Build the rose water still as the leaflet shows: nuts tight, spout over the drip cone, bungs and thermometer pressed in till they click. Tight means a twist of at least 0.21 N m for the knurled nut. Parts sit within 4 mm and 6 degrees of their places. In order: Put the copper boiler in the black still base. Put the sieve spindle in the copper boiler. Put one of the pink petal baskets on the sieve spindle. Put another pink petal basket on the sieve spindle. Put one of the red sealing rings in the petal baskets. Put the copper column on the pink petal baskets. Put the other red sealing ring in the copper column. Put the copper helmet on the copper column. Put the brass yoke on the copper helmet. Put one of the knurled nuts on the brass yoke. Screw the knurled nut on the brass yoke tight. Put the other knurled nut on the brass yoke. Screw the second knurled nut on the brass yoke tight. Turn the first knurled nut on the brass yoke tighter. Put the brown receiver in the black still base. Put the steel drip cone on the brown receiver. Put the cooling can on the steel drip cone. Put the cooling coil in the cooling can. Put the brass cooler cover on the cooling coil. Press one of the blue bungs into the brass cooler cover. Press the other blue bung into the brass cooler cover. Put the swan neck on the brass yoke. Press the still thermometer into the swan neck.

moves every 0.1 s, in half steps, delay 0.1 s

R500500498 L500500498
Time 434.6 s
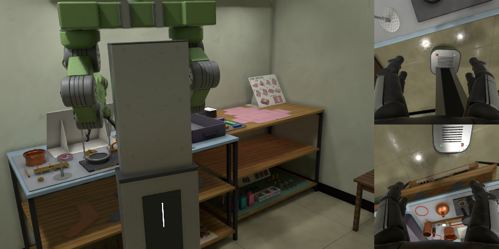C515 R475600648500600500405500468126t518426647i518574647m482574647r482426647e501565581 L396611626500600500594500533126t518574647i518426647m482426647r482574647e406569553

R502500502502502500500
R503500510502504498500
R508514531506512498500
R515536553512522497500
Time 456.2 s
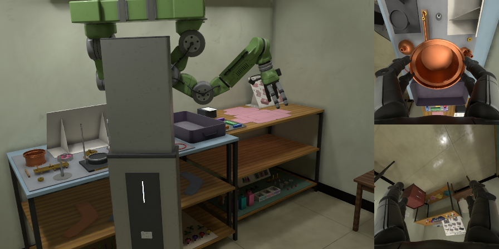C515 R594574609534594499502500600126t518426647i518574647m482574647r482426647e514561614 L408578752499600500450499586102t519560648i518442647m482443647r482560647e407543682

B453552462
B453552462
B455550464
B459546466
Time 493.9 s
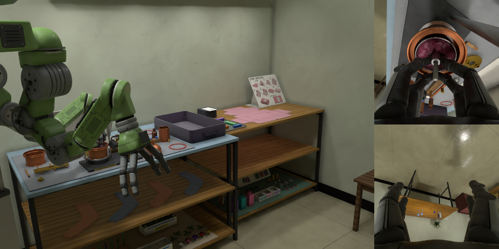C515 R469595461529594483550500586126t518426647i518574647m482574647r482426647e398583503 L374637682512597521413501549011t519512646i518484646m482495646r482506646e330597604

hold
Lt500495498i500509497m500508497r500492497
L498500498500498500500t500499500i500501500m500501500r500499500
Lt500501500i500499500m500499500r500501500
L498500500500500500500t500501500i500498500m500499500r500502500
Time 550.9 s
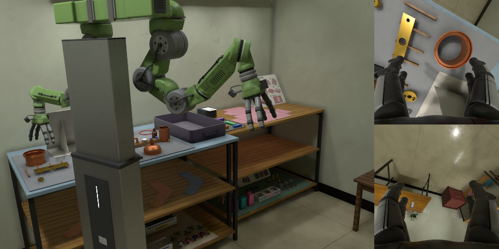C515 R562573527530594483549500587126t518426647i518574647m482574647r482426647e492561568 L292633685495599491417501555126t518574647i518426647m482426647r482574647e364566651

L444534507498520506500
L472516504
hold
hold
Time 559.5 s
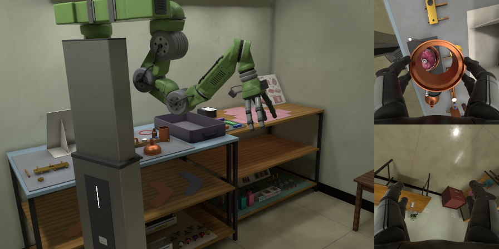C515 R563573527530594483549500587126t518426647i518574647m482574647r482426647e492561568 L366603685486599497462497592102t519561648i518442647m482441647r482560647e404562620

hold
L500498498
L496498502
L491500512
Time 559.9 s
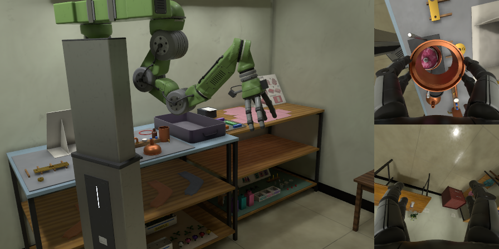C515 R563573527530594483549500587126t518426647i518574647m482574647r482426647e492561568 L367605685487599496462498592102t519561648i518442647m482441647r482560647e405562619

L485500521
L478500531
L472500540
L463500556
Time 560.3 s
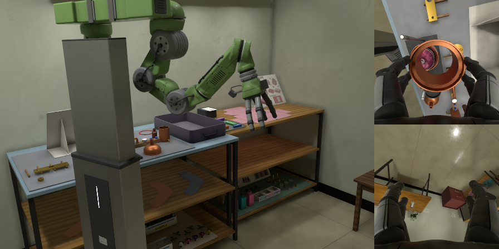C515 R563573527530594483549500587126t518426647i518574647m482574647r482426647e492561568 L365605689487599496462499592102t519561648i518442647m482441647r482560647e403562624

L458500562t499487501i501523501m501525501r501471501
L463500554i501523501m501525501r501471501
L474500536i501523501m501525501r501471501
L487498517i501523501m501525501r501471501
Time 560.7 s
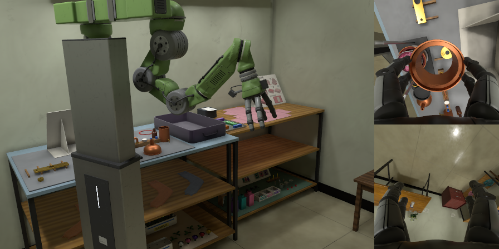C515 R563573527530594483549500587126t518426647i518574647m482574647r482426647e492561568 L357606700487599496462499592102t519560648i518442647m482441647r482559647e397562636

L498496504502500502500i501523501m501525501r501471501
Li501523501m501525501r501471501
Li501523501m501525501r501471501
Li501523501m501525501r501471501
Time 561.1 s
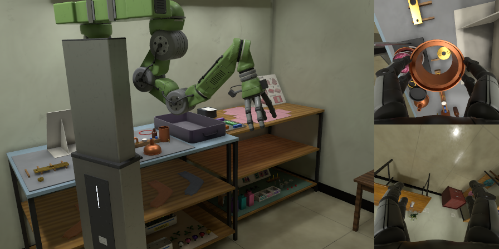C515 R563573527530594483549500587126t518426647i518574647m482574647r482426647e492561568 L355606703487599496462499592102t518560648i518442647m482441647r482559647e396563638

Li501523501m501525501r501471501
L498502500i501523501m501525501r501471501
Li501523501m501525501r501471501
L498500498i501523501m501525501r501471501
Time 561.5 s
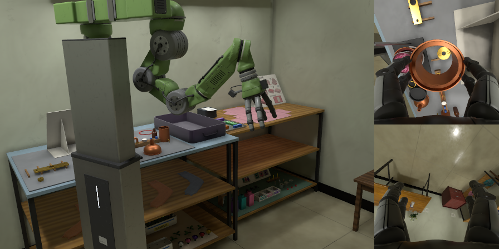C515 R563573527530594483549500587126t518426647i518574647m482574647r482426647e492561568 L355606703486599496462498592102t518560648i518442647m482441647r482559647e396563638

Li501523501m501525501r501471501
Li501523501m501525501r501471501
L498496498i501523501m501525501r501471501
L484492495500498500500i501523501m501525501r501471501
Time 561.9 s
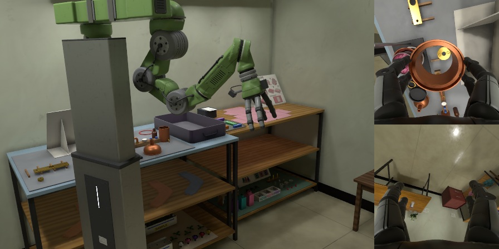C515 R563573527530594483549500587126t518426647i518574647m482574647r482426647e492561568 L355607702486599496462498592102t518560648i518442647m482441647r482559647e396563638

L463484488502496502500i501523501m501525501r501471501
L433474484504492504500i501523501m501525501r501471501
L407466478506490504500i501523501m501525501r501471501
L390462471506488504500i501523501m501525501r501471501
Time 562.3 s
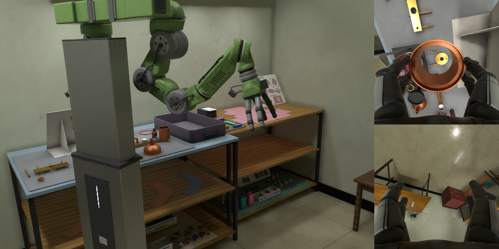C515 R563573527530594483549500587126t518426647i518574647m482574647r482426647e492561568 L345603700485599497458496591102t518560648i518442647m482441647r482559647e395562639

L382462465504486504500i501523501m501525501r501471501
L376462465500488502500i501523501m501525501r501471501
L370462466496488500500i501523501m501525501r501471501
L367458472494488498500i502523501m502525501r501471501
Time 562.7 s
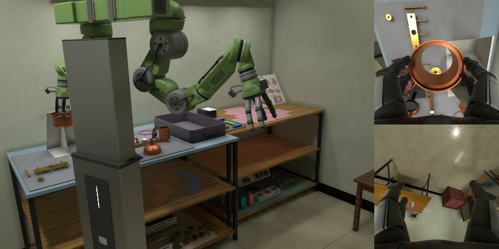C515 R563573527530594483549500587126t518426647i518574647m482574647r482426647e492561568 L321596693485599498451494587102t518560648i518442647m482441647r482559647e386558644

L369452480494488496500i502523501m502525501r502471501
L378442491496490498500i502523501m502525501r502471501
L390438499498490500500i502523501m502525501r502471501
L418440505498492502500i502523501m502525501r502471501
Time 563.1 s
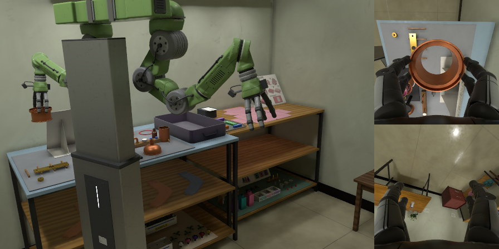C515 R562573527530594483549500587126t518426647i518574647m482574647r482426647e492561568 L295587690489599493444500583102t518560648i518442647m482441647r482559647e366548653

L445448507500494502500i502523501m502525501r502471501
L476464505i502523501m502525501r502471501
L494482502i502523501m502525501r502471501
L504494500500500502500i502523501m502525501r502471501
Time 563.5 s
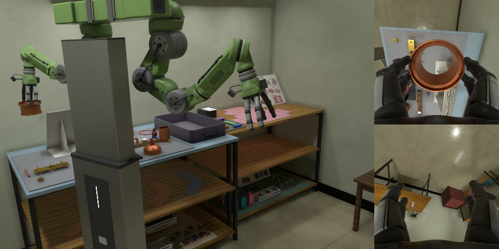C515 R562573527530594483549500587126t518426647i518574647m482574647r482426647e492561568 L284578691489599492441500580102t518560648i518442647m482441647r482559647e354538657

Li502523501m502525501r502471501
Li502523501m502525501r502471501
Li502523501m502525501r502471501 B504498503
Li502523501m502525501r502471501 B512493508
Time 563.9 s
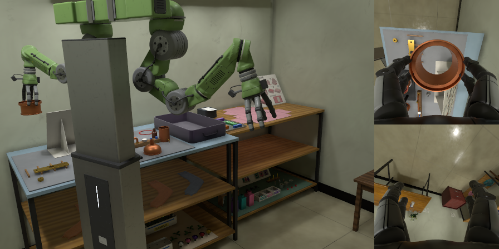C515 R562573528530594483549500587126t518426647i518574647m482574647r482426647e492561568 L284578691489599492440500580102t518560648i518442647m482441647r482559647e354538658

Li502523501m502525501r502471501 B523488514
Li502523501m502525501r502471501 B532483520
Li502523501m502525501r502471501 B540479525
Li502523501m502525501r502471501 B547475529
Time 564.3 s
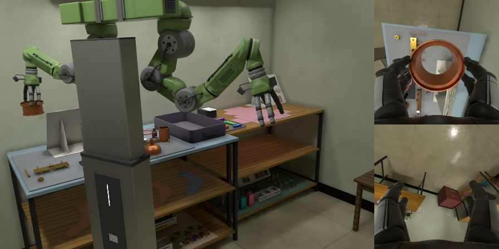C515 R576572540531594485545499589126t518426647i518574647m482574647r482426647e502561576 L290579689489599491436500577102t518560648i518442647m482441647r482559647e361538659

Li502523501m502525501r502471501 B553473532
Li502523501m502525501r502471501 B556472534
Li502523501m502525501r502471501 B556472535
Li502523501m502525501r502471501 B555472535
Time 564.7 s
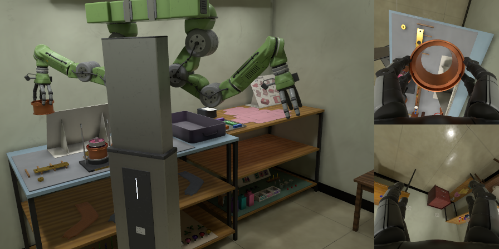C515 R604573569532594488535500594126t518426647i518574647m482574647r482426647e525561596 L304578688490599490429500570102t518560648i518442647m482441647r482559647e376538665

Li502523501m502525501r502471501 B553473533
Li502523501m502525501r502471501 B548475530
Li502523501m502525501r502471501 B541478526
Li502523501m502525501r502471501 B534482521
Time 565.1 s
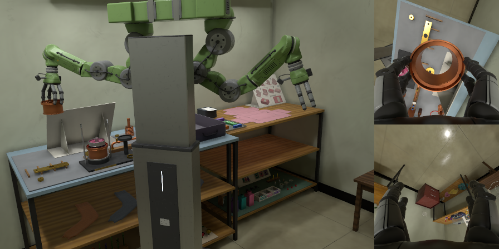C515 R627573600533594491526500597126t518426647i518574647m482574647r482426647e546561619 L317578688491599489422500563102t518560648i518442647m482441647r482559647e391538672

Li502523501m502525501r502471501 B525487516
Li502523501m502525501r502471501 B515492510
Li502523501m502525501r502471501 B506496504
Li502523501m502525501r502471501 B505495504
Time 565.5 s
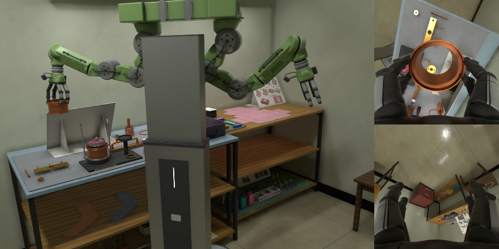C515 R636573614533594492522500598126t518426647i518574647m482574647r482426647e556561631 L323578689491599488420500560102t518560648i518442647m482441647r482559647e398538676

Li502523501m502525501r502471501 B511488509
Li502523501m502525501r502471501 B520480515
Li502523501m502525501r502471501 B528473521
Li502523501m502525501r502471501 B535466525
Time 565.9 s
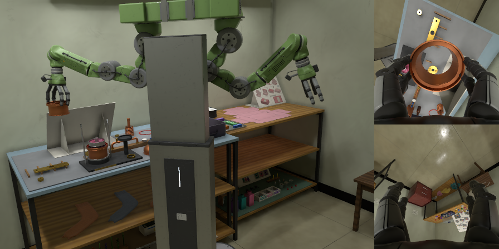C515 R642572621534594494518499598126t518426647i518574647m482574647r482426647e563561637 L326579685493599489418500557102t518560648i518442647m482441647r482559647e404538677

Li502523501m502525501r502471501 B540461529
Li502523501m502525501r502471501 B543458532
Li502523501m502525501r502471501 B545457534
Li502523501m502525501r502471501 B545457534
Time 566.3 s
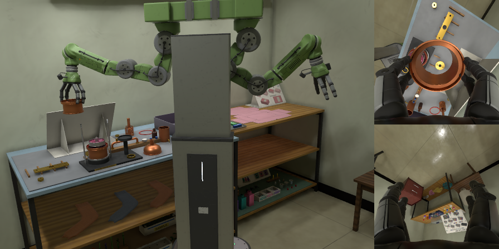C515 R667573650534594497509500600126t518426647i518574647m482574647r482426647e583561655 L347578684493599488413500549102t518560648i518442647m482441647r482559647e421538681

Li502523501m502525501r502471501 B544458533
R500500500 Li502523501m502525501r502471501 B541460531
Li502523501m502525501r502471501 B542459532
Li502523501m502525501r502471501 B536465528
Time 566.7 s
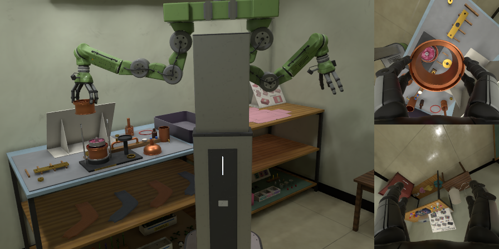C515 R685573679534594500499500600126t518426647i518574647m482574647r482426647e602561677 L363579682494599487408500540102t518560648i518442647m482441647r482559647e438538687

Li502523501m502525501r502471501 B529471522
Li502523501m502525501r502471501 B521479516
Li502523501m502525501r502471501 B512487509
Li502523501m502525501r502471501
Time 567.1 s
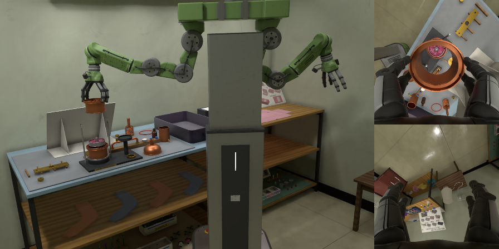C515 R697574699533594502493500600126t518426647i518574647m482574647r482426647e614561693 L375577683494599486406500535102t518560648i518442647m482441647r482559647e450538692

Li502523501m502525501r502471501
Li502523501m502525501r502471501
Li502523501m502525501r502471501
L506494504i502523501m502525501r502471501
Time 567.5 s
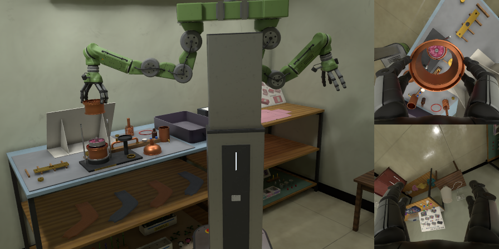C515 R696572698534594503493500600126t518426647i518574647m482574647r482426647e615561694 L374579681495599487406500534102t518560648i518442647m482441647r482559647e451538692

Li502523501m502525501r502471501
Li502523501m502525501r502471501
Li502523501m502525501r502471501
Li502523501m502525501r502471501
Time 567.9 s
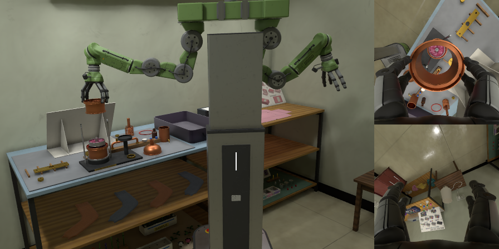C515 R697573699534594502493500600126t518426647i518574647m482574647r482426647e615561694 L375578682495599487406500534102t518560648i518442647m482441647r482559647e451538692

Li502523501m502525501r502471501
Lt499488502i502523501m502525501r502471501
R504508500e500506500 L504502500i502523501m502525501r502471501e500506500
R506524500e500520500 L506516502i502523501m502525501r502471501e500520500
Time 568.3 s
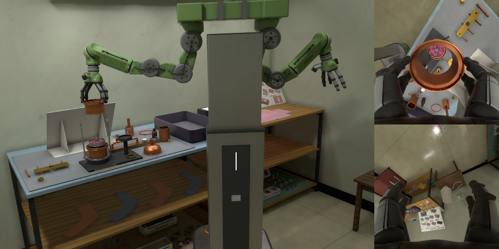C515 R696573698534594503493500600126t518426647i518574647m482574647r482426647e615561694 L374579681495599487406500534102t518561648i518442647m482441647r482559647e451538692

R504540500e500538500 L504534502i502523501m502525501r502471501e500536500
R502552500e498550500 L502548500i502523501m502525501r502471501e498548500
R502558500e498556500 L502556498i502523501m502525501r502471501e500554500
R502554500e498552500 L502550498i502523501m502525501r502471501e500550500
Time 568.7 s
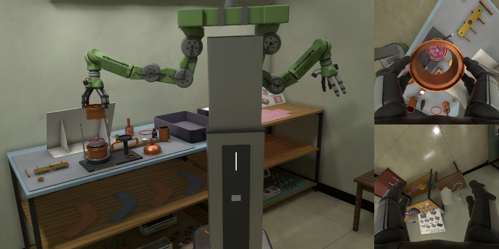C515 R696581699534594502493500600126t518426647i518574647m482574647r482426647e615568694 L375587682495599487406500534102t518561648i518442647m482441647r482559647e451545692

R502550500e500548500 L502544500i502523501m502525501r502471501e500546500
R502548500e500546500 L502540500i502523501m502525501r502471501e500544500
R504544500e500544500 L504538500i502523501m502525501r502471501e500544500
R504532500e502534500 L504526500i502523501m502525501r502471501e498536502
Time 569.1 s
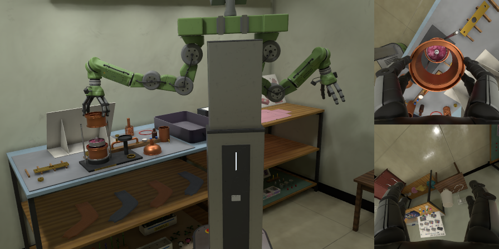C515 R696592699534594502493500600126t518426647i518574647m482574647r482426647e615579694 L374597682495599487406500534102t518561648i518442647m482441647r482559647e451556692

Re502518498 Li502523501m502525501r502471501e498518502
L502500500i502523501m502525501r502471501
Li502523501m502525501r502471501
Li502523501m502525501r502471501
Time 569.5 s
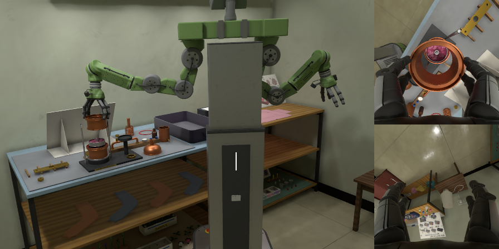C515 R696594699534594502493500600126t518426647i518574647m482574647r482426647e615583694 L374600682495599487406500534102t518561648i518442647m482441647r482559647e451560692

Li502523501m502525501r502471501
L502498498i502523501m502525501r502471501
L497508488i502523501m502525501r502471501
L491520477i502523501m502525501r502471501
L493536478i502523501m502525501r502471501
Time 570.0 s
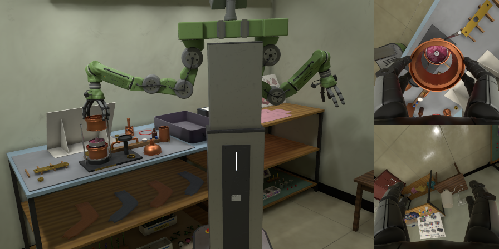C515 R696594699534594502493500600126t518426647i518574647m482574647r482426647e615583694 L374602680495599487406500534102t518561648i518442647m482441647r482559647e451561692

L499548486i502523501m502525501r502471501
L504554494i502523501m502525501r502471501
L504546500i502523501m502525501r502471501
L504526502t499488501i502523501m502525501r502471501
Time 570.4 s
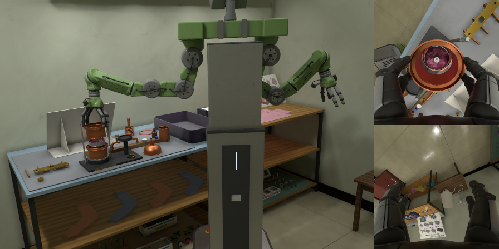C515 R696594698534594503493500600126t518426647i518574647m482574647r482426647e615583694 L373612678495599487406500534102t518561648i518442647m482441647r482559647e450566691

Li502523501m502525501r502471501
L502496500i502523501m502525501r502471501
Li502523501m502525501r502471501
Li502523501m502525501r502471501
Li502523501m502525501r502471501
Li502523501m502525501r502471501
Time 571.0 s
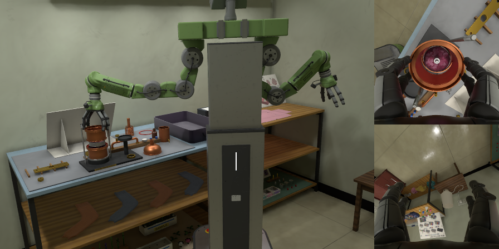C515 R696594699534594502493500600126t518426647i518574647m482574647r482426647e615583694 L373614678495599487406500534102t518561648i518442647m482441647r482559647e451569691

Li502523501m502525501r502471501
Li502523501m502525501r502471501
Li502523501m502525501r502471501
Li502523501m502525501r502471501
Li502523501m502525501r502471501
Li502523501m502525501r502471501
L504496500i502523501m502525501r502471501
Li502523501m502525501r502471501
L504494500i502523501m502525501r502471501
Li502523501m502525501r502471501
Li502523501m502525501r502471501
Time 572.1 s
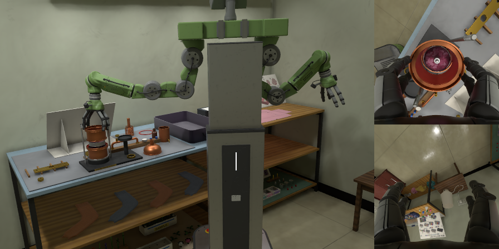C515 R696594699534594502493500600126t518426647i518574647m482574647r482426647e615583694 L373614678495599487406500534102t518561648i518442647m482441647r482559647e451569691

L502506500502498500500i502523501m502525501r502471501
L498518502504498500500i502523501m502525501r502471501
L498530502i502523501m502525501r502471501
L500534500i502523501m502525501r502471501
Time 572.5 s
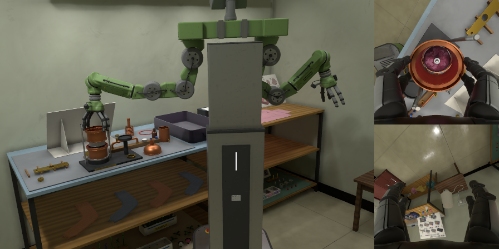C515 R696594699534594502493500600126t518426647i518574647m482574647r482426647e615583694 L373616678495599488406500533102t518561648i518442647m482441647r482559647e451570691

L504528500i502523501m502525501r502471501
L504512500i502523501m502525501r502471501
Li502523501m502525501r502471501
Li502523501m502525501r502471501
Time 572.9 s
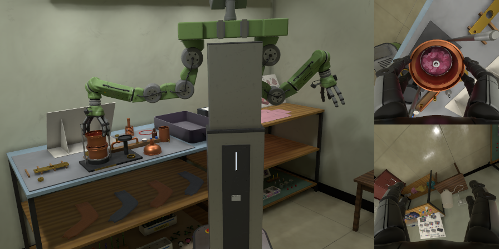C515 R696594699534594502493500600126t518426647i518574647m482574647r482426647e615583694 L373622678495599488406500533102t518561648i518442647m482441647r482559647e451573691

Li502523501m502525501r502471501
Li502523501m502525501r502471501
Li502523501m502525501r502471501
Li502523501m502525501r502471501
L502496500i502523501m502525501r502471501
Li502523501m502525501r502471501
L502498498i502523501m502525501r502471501
L502502498i502523501m502525501r502471501
L502506498i502523501m502525501r502471501
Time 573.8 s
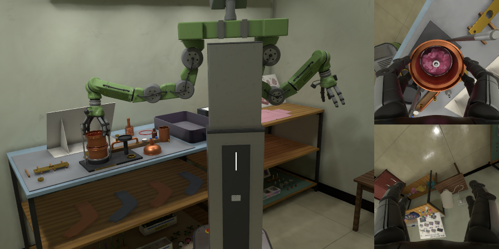C515 R696594699534594502493500600126t518426647i518574647m482574647r482426647e615583694 L373622678495599488406499534102t518561648i518442647m482441647r482559647e451573691

L502508500i502523501m502525501r502471501
L502506498i502523501m502525501r502471501
L502504498i502523501m502525501r502471501
Li502523501m502525501r502471501
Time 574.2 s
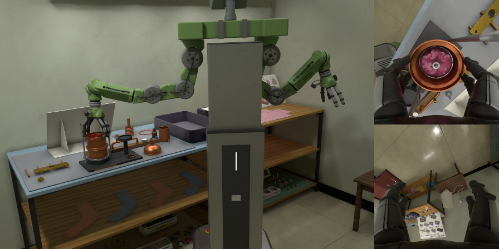C515 R696594699534594502493500600126t518426647i518574647m482574647r482426647e615583694 L373624678495599488406500533102t518561648i518442647m482441647r482559647e451574690

Li502523501m502525501r502471501
L502496500i502523501m502525501r502471501
Li502523501m502525501r502471501
Li502523501m502525501r502471501
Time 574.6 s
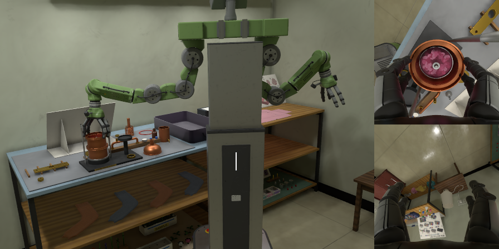C515 R696595699534594502493500600126t518426647i518574647m482574647r482426647e615583694 L373624678495599488406500533102t518561648i518442647m482441647r482559647e451574690

Li502523501m502525501r502471501
Li502523501m502525501r502471501
Li502523501m502525501r502471501
L502498500t499493501i501515501m501516501r501481501
Lt500498501i500503501m500504501r500496501
Lt500501500i500499500m500499500r500501500
L502500500t500501500i500499500m500499500r500501500
L502500500500502500500t500502500i500498500m500498500r500502500
L500500500t500502500i500498500m500498500r500502500
L500494500500500500500t500506499i500493500m500493500r500507500
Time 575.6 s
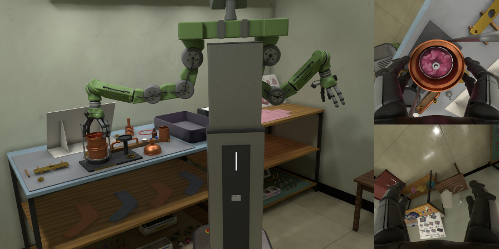C515 R696595699534594502493500600126t518426647i518574647m482574647r482426647e615583694 L372624678495599488406500534108t518563648i518439647m482438647r482562647e451574690

L500482500i500493500r500506500
L500472500
L500480498
Lm500499500
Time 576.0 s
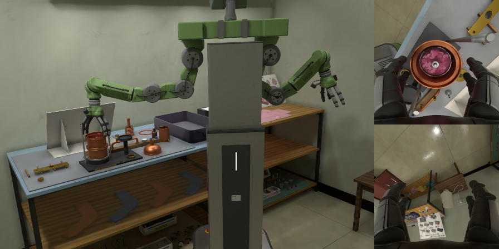C515 R696594699534594502493500600126t518426647i518574647m482574647r482426647e615583694 L372621678495599488406500534121t518569647i518432647m482432647r482569647e451572690

L502498500
hold
L502492500t500496500i500502500m500503500r500497500
L502474500t500490500i500508500m500509500r500491500
L502446498t500489500i500510500m500511500r500489500
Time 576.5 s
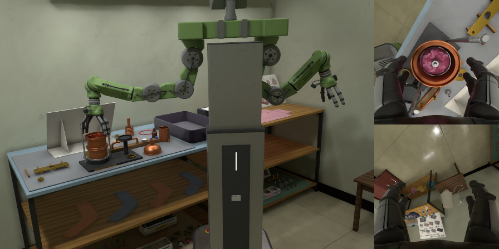C515 R696594699534594502493500600126t518426647i518574647m482574647r482426647e615583694 L372620678495599488406500534118t518567647i518433647m482433647r482567647e450571690

L502412500t500491499i500510499m500510499r500489499
L504390504t500494499i500510499m500510499r500489499
L503392516502502500500t500496500i500510500m500511500r500489500
L508414537502506498500t500495500i500511500m500512499r500487497
